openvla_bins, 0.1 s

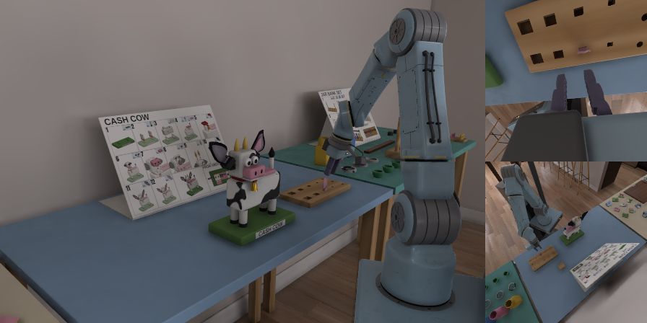R 268 30 1268, -26 88 40, 67 -14 73, 25. Base. Camera 461, 2 -96 -27

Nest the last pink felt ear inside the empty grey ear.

131 130 132 130 128 127 90 128 128 128
